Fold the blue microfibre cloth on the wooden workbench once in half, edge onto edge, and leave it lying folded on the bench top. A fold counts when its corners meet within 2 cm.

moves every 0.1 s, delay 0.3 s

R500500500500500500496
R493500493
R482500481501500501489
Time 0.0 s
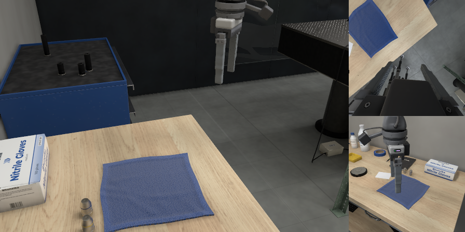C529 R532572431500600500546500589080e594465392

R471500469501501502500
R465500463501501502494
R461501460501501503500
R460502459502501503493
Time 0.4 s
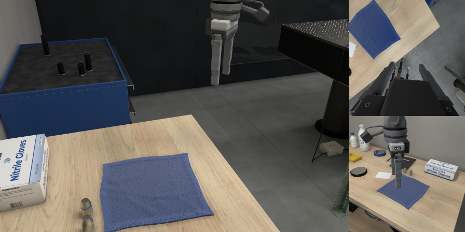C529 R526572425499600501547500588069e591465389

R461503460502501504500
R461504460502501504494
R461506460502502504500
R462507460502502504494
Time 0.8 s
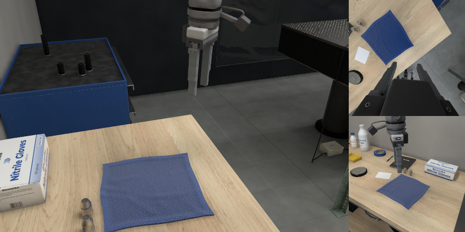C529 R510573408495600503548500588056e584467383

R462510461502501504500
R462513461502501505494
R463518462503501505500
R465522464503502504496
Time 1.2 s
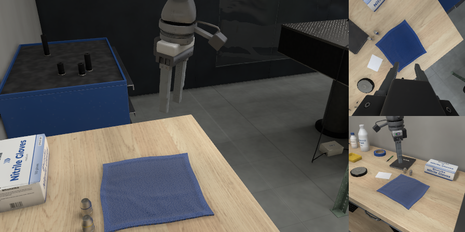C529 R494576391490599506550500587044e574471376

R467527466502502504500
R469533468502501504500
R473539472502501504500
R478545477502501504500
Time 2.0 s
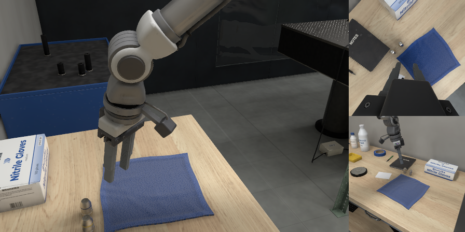C529 R470603366480597513554500584034e553492360

R498529498
R499524498
R500516499
hold
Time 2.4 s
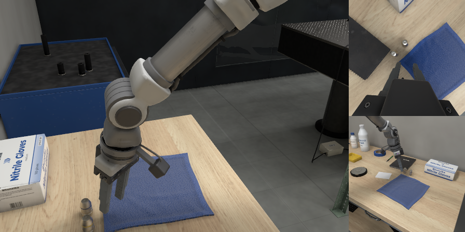C529 R468617364478597514554500584034e548502357

hold
hold
R500500500
R500501500
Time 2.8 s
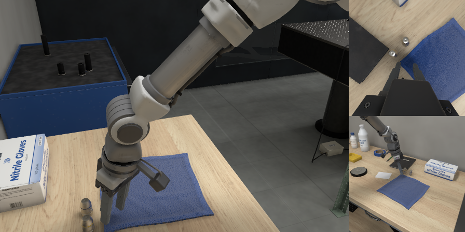C529 R468622363478597514554500584034e547505357

R500503500
R500504500
R500505500
R500506500
R500506500
R500506500
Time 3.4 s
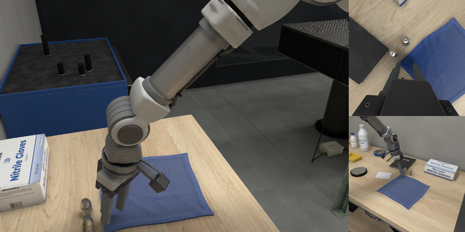C529 R468623363478597514554500584034e546506357

R500505500
R500506500
R499506500
R500506500
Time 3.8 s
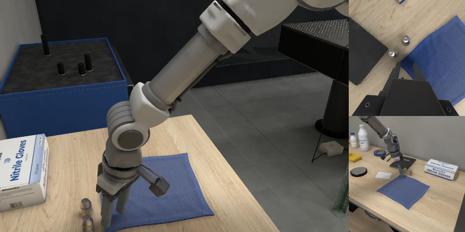C529 R468625363478597514554500584034e545507357

R500505500
R500505500
R500506500
R500506500
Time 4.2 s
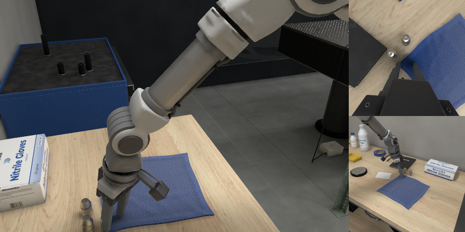C529 R467627363478597514554500584034e545509356

R500500500
hold
hold
hold
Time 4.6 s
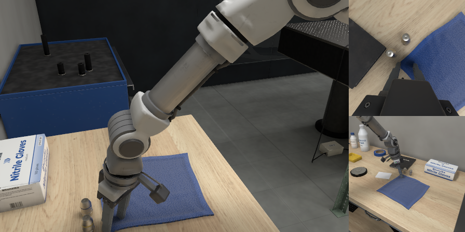C529 R467628363478597514554500584034e545509356

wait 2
R500502500500500500494
R500503500500500500490
R501503501500500500490
R502503503500500500490
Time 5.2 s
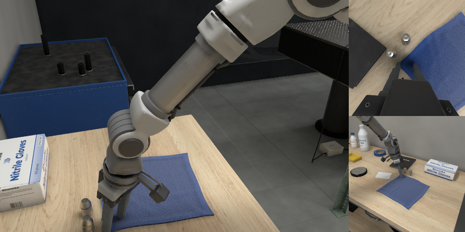C529 R467628363478597514554500584034e545509356

R503502504
R503502504500500500493
R504503505500500500493
R504503505
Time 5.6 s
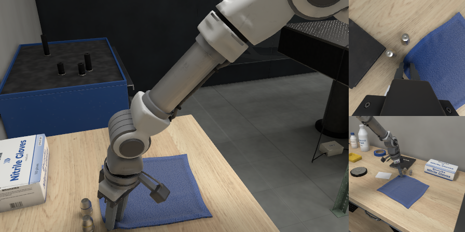C529 R468628364478597514553500584014e545509357

R503503505
R503502504
R503501503
R503499503
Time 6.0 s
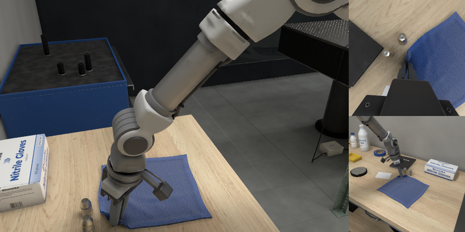C529 R469628366477596514553500584006e545508358

R504495505
R505489508
R508484513
R510483515
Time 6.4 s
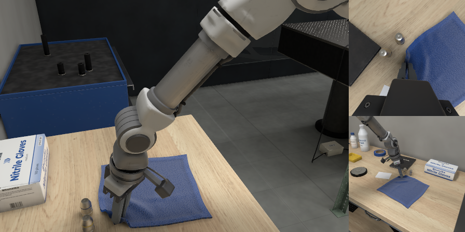C529 R470628367478597514553500584006e546507358

R506488510
hold
hold
hold
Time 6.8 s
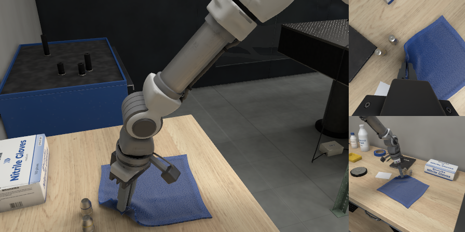C529 R473622372478596514553500585006e549500361

R509493511500501499500
R518486521500502499500
R524484527500505500500
R526489525500509500500
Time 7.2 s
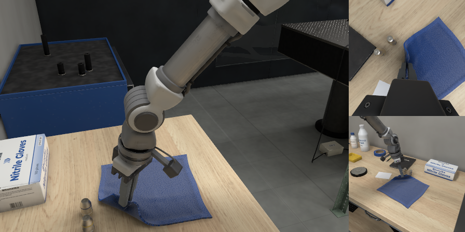C529 R473621372478597514553500585006e549499362

R524494521500513499500
R522497518500516500500
R520499515500518500500
R520500514500518500500
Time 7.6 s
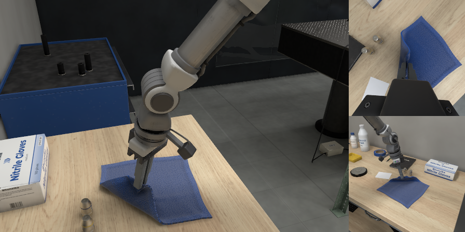C529 R483616383480597516561500579006e554491365

R521500514500518499500
R524500512500518499500
R527500510500518500500
R529500510501518500500
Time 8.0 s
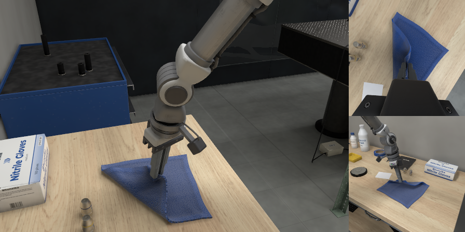C529 R491615389484597520579500562006e556489363

R528499507501518500500
R526498503500518499500
R524497499500518500500
R520497496500518500500
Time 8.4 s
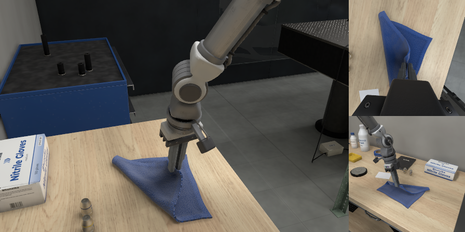C529 R503615394490597524592500539006e558486359

R517497494500518500500
R516497494500518499500
R515497494500518499500
R514497493500517500500
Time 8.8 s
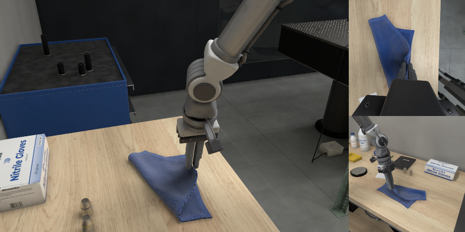C529 R512614393496597525599500514006e559483354

R508498496500511500500
R503499498
hold
hold
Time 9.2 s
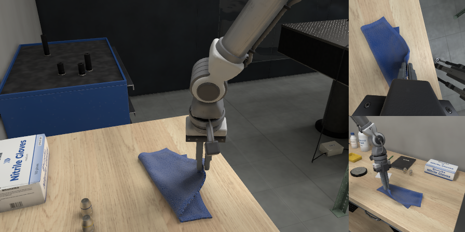C529 R518613391503597526599500490006e560483350

hold
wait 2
R501500500
R500499498500501500500
R494494494500506500500
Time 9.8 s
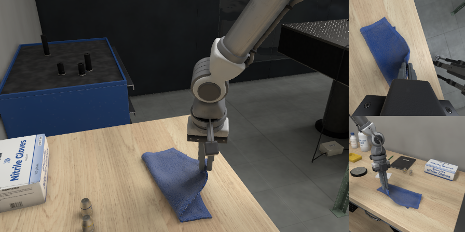C529 R518613390503597525599499489006e560483349

R487488489500512500500
R482487486500515500500
R480490484500516500500e496507492
R481496484500516500500
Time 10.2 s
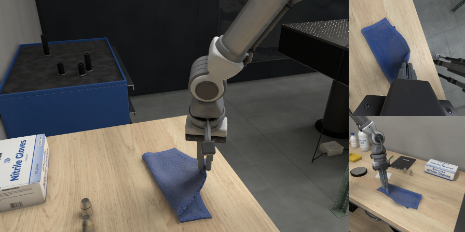C529 R516610388505597525598500481006e560483347

R483502484500516500500
R488511484500515500500
R496518487500513500500
R504520491500509500500
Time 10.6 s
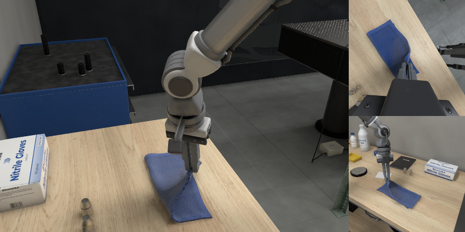C529 R508608382511597523591500459006e558487344

R508518494500505501500
R509516497500503501500
R507513499500502500512
R503508500
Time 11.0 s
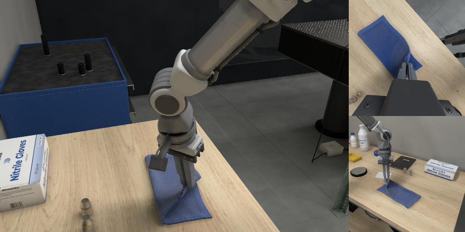C529 R508616377514597522584500446006e554493341

R499503501
hold
R499500501
hold
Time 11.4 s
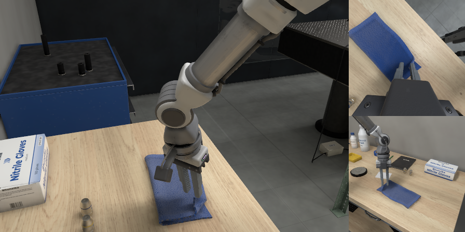C529 R510619377514597521583500445018e553494341

hold
R494501504
R488503508
R487507509498500501500
R491510506497500502500
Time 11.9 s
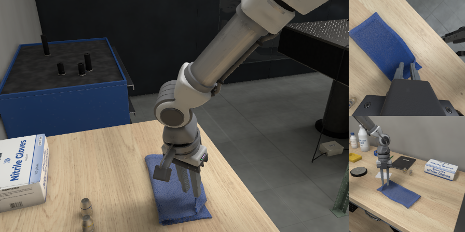C529 R509619378514597521584500445018e553495341

R499511501497500503500
R506512495497500503509
R515509489496500502500
R520506486497500502510
